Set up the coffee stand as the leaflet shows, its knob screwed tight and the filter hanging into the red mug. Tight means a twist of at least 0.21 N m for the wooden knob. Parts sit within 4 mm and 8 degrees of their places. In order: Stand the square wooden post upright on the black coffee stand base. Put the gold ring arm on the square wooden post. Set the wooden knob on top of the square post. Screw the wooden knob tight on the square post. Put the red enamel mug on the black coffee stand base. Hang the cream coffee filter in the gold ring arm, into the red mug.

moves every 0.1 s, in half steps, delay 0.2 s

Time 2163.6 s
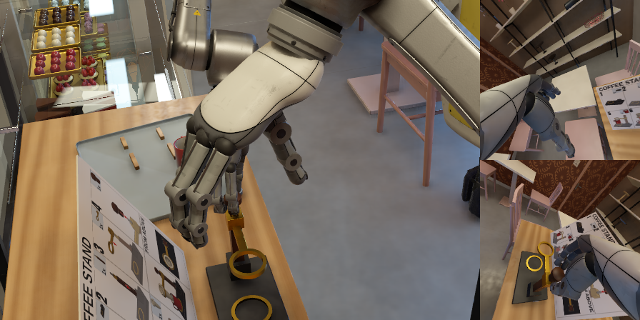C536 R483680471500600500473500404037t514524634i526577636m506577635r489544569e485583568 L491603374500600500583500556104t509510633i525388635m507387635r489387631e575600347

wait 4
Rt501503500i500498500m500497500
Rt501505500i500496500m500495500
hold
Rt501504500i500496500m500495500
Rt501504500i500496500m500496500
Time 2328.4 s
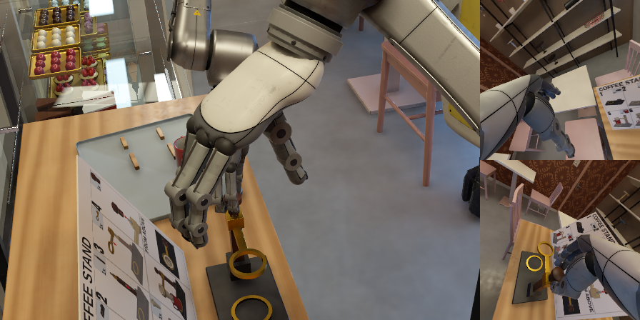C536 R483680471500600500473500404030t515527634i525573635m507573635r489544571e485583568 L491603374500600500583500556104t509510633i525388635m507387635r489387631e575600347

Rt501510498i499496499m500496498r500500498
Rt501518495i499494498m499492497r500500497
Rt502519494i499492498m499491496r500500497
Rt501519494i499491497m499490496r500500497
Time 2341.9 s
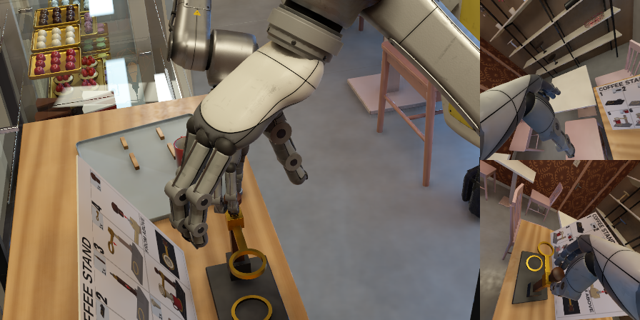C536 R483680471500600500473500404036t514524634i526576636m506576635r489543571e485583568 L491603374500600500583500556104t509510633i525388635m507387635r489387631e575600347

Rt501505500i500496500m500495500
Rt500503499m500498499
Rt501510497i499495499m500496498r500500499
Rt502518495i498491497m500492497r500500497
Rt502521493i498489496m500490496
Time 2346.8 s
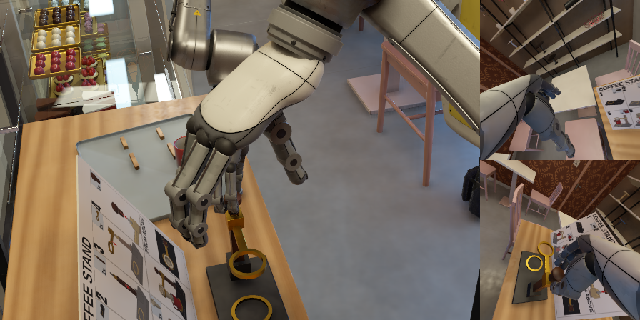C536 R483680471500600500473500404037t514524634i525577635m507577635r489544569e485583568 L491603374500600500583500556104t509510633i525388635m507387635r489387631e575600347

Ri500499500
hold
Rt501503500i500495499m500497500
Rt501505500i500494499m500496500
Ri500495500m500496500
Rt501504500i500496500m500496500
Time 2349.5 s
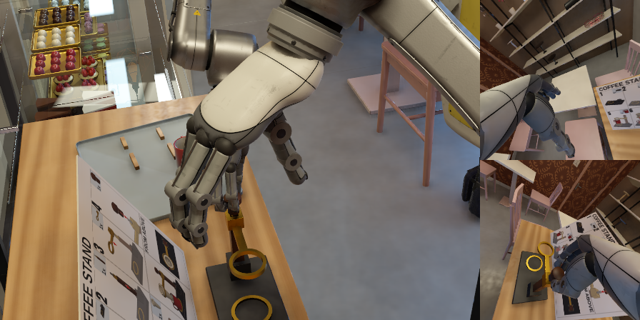C536 R483680471500600500473500404030t515527634i526573635m506574635r489544565e485583568 L491603375500600500583500556104t509510633i525388635m507387635r489387631e575600347

hold
Rr500500502
hold
Rm501500500
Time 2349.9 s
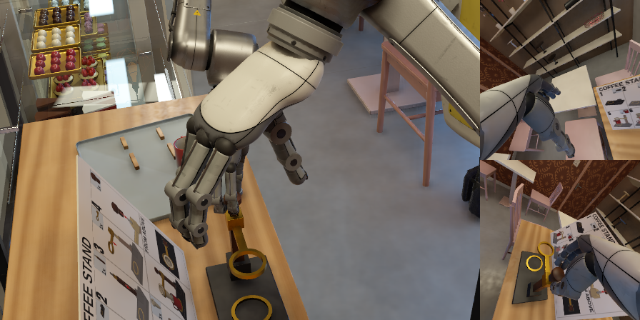C536 R483680471500600500473500404036t514525634i526576635m506577635r489544571e485583568 L491603375500600500583500556104t509510633i525388635m507387635r489387631e575600347

Rt501503500i500497500m501497500
Rt501504500i500495500m500496500
Rt501504500m500496500
Rt501504500i500495500m500496500
Rm500496500
Rt500503500
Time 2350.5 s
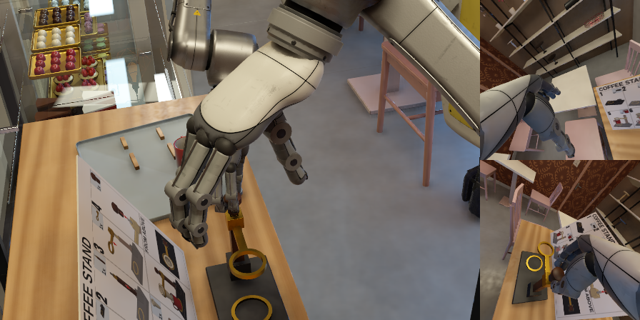C536 R483680471500600500473500404029t515528634i526572635m507573635r489544571e485583568 L491603374500600500583500556104t509510633i525388635m507387635r489387631e575600347

Rt500507499i499497499m500498499r500500499
Rt501516495i499493497m500494497r500500497
Rt502522493i498489497m499491496
Rt502520493i499490497r500500497
Rt502521493i498488497m499490496r500500497
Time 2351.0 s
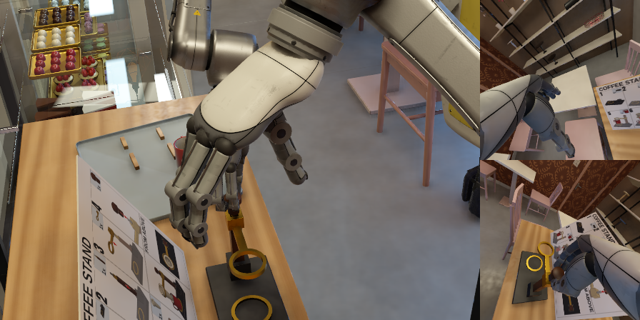C536 R483680471500600500473500404022t516532634i525569635m506570634r489544569e485583568 L491603375500600500583500556104t509510633i525388635m507387635r489387631e575600347

Rt501521493r500500497
Rt501521494m500490497r500500497
Rt501520494i499489497m500491497r500501497
Rt501519494i499490497m500492497r500501497
Rt500510498i499495499m500496499r500500499
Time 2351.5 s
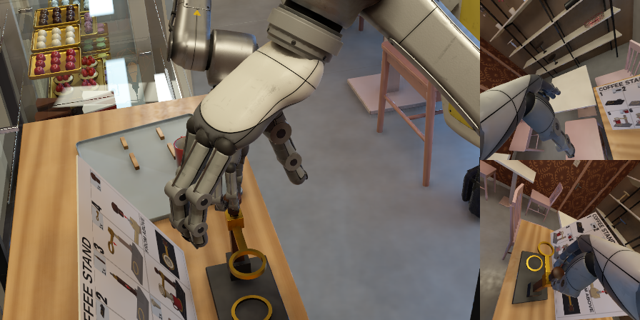C536 R483680471500600500473500404021t515531634i525568635m506569635r489544565e485583568 L491603374500600500583500556104t509510633i525388635m507387635r489387631e575600347

Rt500501500i499500500m500500499r500499502
Rt500499500i499501500m500501500
Ri500501500
Ri500501500m500501500
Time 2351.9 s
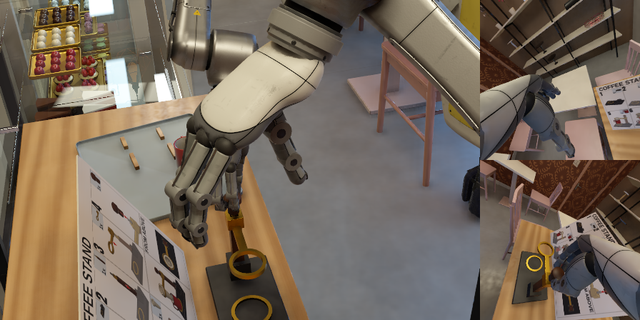C536 R483680471500600500473500404025t515529634i525570636m506570635r489544565e485583568 L491603374500600500583500556104t509510633i525388635m507387635r489387631e575600347

Rt500500499i500501500m500501500
Rt499496500i500506500m500505500
Rt499495500m500506500r500500503
Rm501504500r500500504
Rt500498500r500500505
hold
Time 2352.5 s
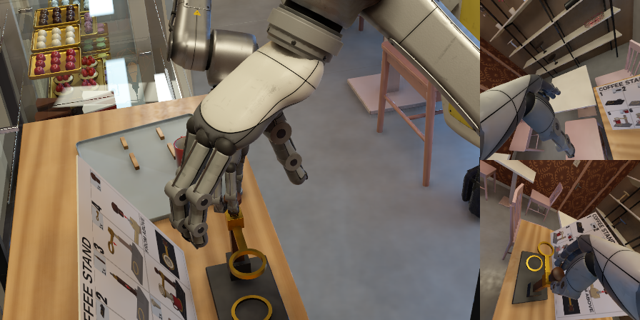C536 R483680471500600500473500404035t514525634i525576636m506576635r489543568e485583568 L491603374500600500583500556104t509510633i525388635m507387635r489387631e575600347

hold
Rr500500501
hold
Rt500503501i500496500m500498501
Rt501504501i500494500m500496501
Rt501505500i500494500m500496500
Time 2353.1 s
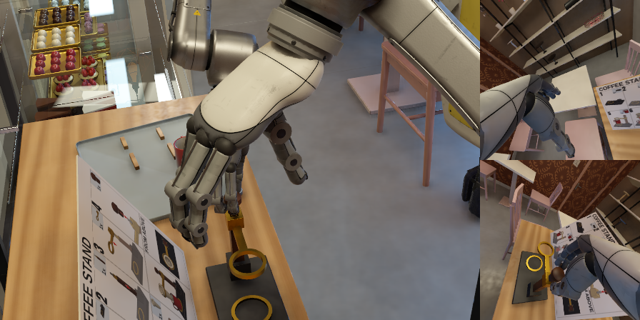C536 R483680471500600500473500404036t514524634i525576636m507576635r489543571e485583568 L491603374500600500583500556104t509510633i525388635m507387635r489387631e575600347

Rt501506500i500496500m500494500
Rt501505499i500498499m500498499
Rt501513497i499494498m500495498r500500498
Rt502521493i499490497m499491496r500500497
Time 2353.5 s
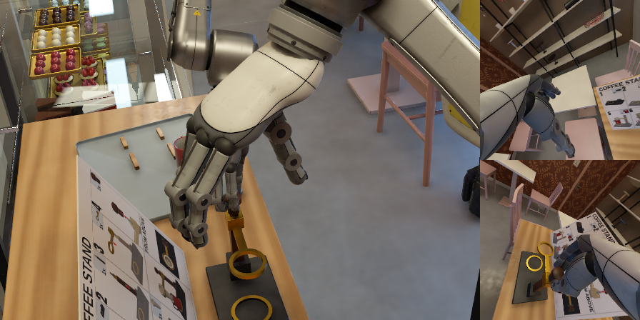C536 R483680471500600500473500404025t515530635i525570635m507571635r489543571e485583568 L491603375500600500583500556104t509510633i525388635m507387635r489387631e575600347

Rt502521493r500500497
Rt502520494i499489497m499491497r500500497
Rt501519494m500491497r500500497
Rt501518494i498490497m500492497r500500497
Rt501517495i498491497r500500497
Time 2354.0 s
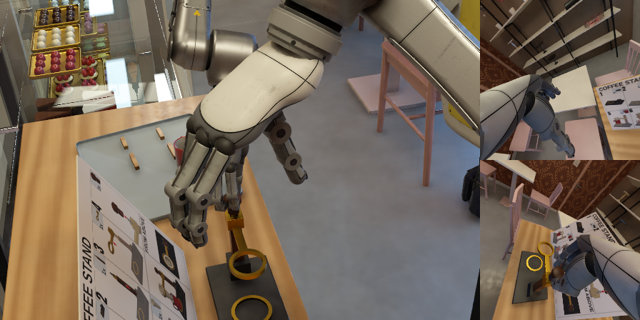C536 R483680471500600500473500404021t516532634i526569635m506570635r489543567e485583568 L491603375500600500583500556104t509510633i525388635m507387635r489387631e575600347

Rt501516496i498492498m500494498r500501497
Rt500508498i499496499m500497499r500500499
Rt500501500i501500500m500499500r500500502
Rt500500499i501500500m500501500
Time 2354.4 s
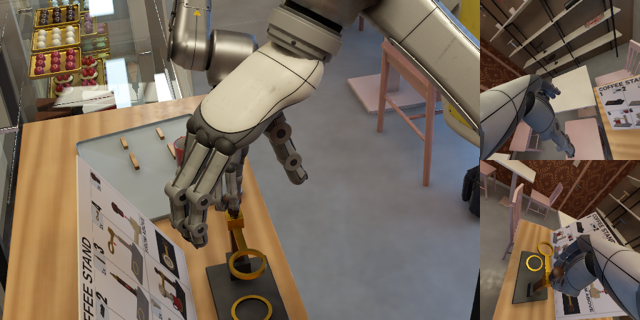C536 R483680471500600500473500404022t515531634i525569635m506570635r489544563e485583568 L491603375500600500583500556104t509510633i525388635m507387635r489387631e575600347

Rt500500499i500501500
Rt500500499m500501500
Rt500499500i500502500m500501500
Rt499496500i500505500m500505500
Rt499495501i500506500m500505500r500500503
Rt499496500r500500504
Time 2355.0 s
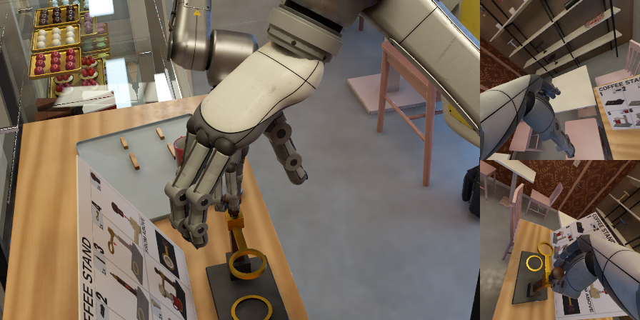C536 R483680471500600500473500404026t515529634i526571635m506571635r489544566e485583568 L491603374500600500583500556104t509510633i525388635m507387635r489387631e575600347

Rt500499500r500500504
Rr500500503
hold
hold
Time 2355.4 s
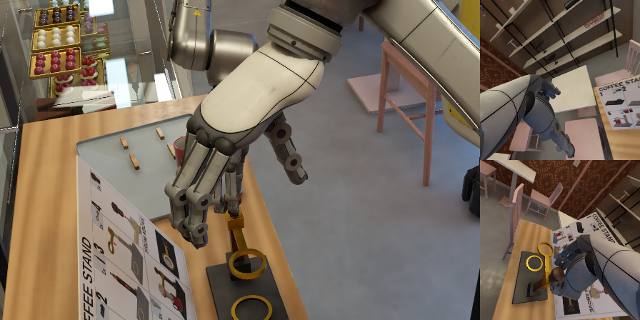C536 R483680471500600500473500404036t514525634i526577635m506576635r489544570e485583568 L491603374500600500583500556104t509510633i525388635m507387635r489387631e575600347

hold
Rt500503500i500496500m500497500
Rt501504500i500495500m500496500
Ri500495500m500496500
Rt501503500i500495500m501496500
Rt500503500m501496500
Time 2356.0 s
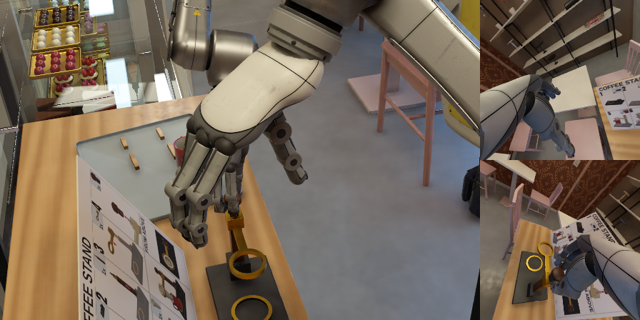C536 R483680471500600500473500404029t515528634i526573635m506573635r489544571e485583568 L491603374500600500583500556104t509510633i525388635m507387635r489387631e575600347

Rm500497500
Rt500503499i499498499
Rt501513497i499494498m499495498r500500497
Rt502521494i498490497m500491496
Rt502522493i498490497m500490496r500500497
Rt502521493i498488497m500489496r500500497
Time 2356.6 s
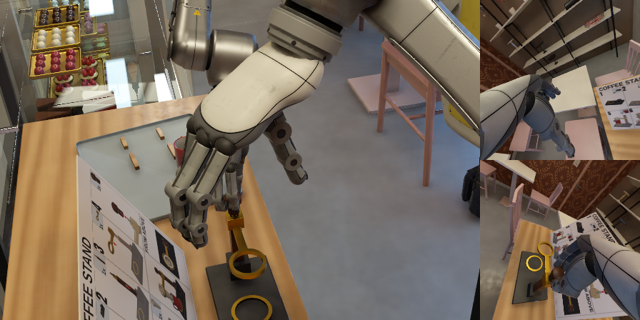C536 R483680471500600500473500404023t515531634i526569635m506570635r489544570e485583568 L491603374500600500583500556104t509510633i525388635m507387635r489387631e575600347

Rt501520494m499490496r500500497
Rt501519494i499489497r500500497
Rt501517495i499490497m500491497r500501497
Rt500513497i499493498m500494498r500501497
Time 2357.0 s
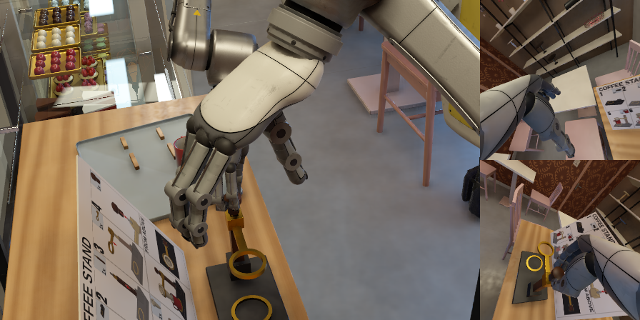C536 R483680471500600500473500404021t515531634i526568635m506569635r489544566e485583568 L491603375500600500583500556104t509510633i525388635m507387635r489387631e575600347

Rt500507498i499496499m500497499r500500499
Rt500501500i499500500m499500500r500499502
Rt500500499i500501500
Rt500500499m500501500
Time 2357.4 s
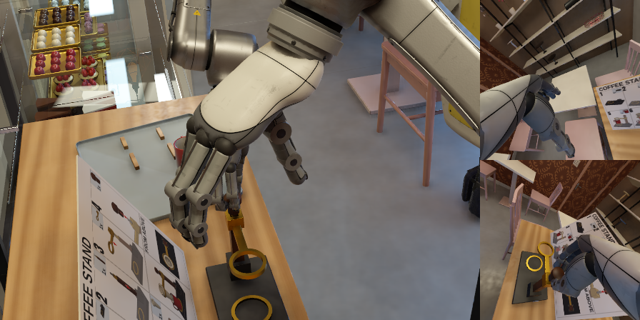C536 R483680471500600500473500404023t515530634i526568635m506569635r489544563e485583568 L491603374500600500583500556104t509510633i525388635m507387635r489387631e575600347

Rt500500499i500501500m500501500
Rt500499500i500501500m500502500
Rt499496501i500506500m500505500
Rt499494501i500507500m501505500r500500503
Rt499497501i500505500r500500504
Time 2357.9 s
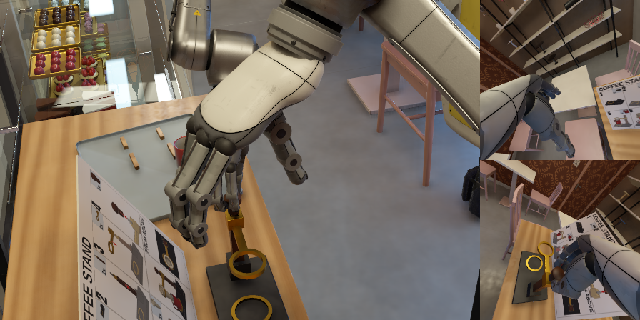C536 R483680471500600500473500404028t515528634i526571636m506573635r489544565e485583568 L491603374500600500583500556104t509510633i525388635m507387635r489387631e575600347

Rt500499500r500500505
Rm500501500
hold
hold
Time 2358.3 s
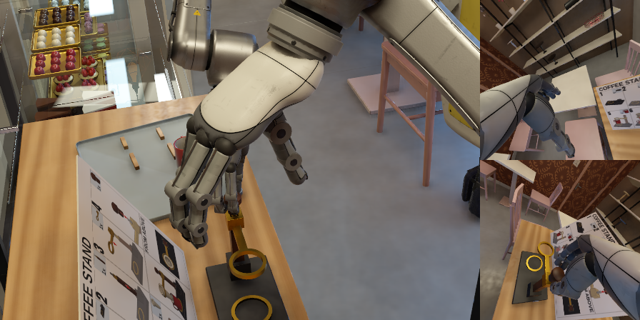C536 R483680471500600500473500404036t514525634i526576636m507577635r489543571e485583568 L491603374500600500583500556104t509510633i525388635m507387635r489387631e575600347

hold
Rt501504500i500496500m500496500
Rt501505500i500494500m500495500
Ri500494500m500495500
Rt501504500i500495500m500495500
Rt500499500i500499500m500499500
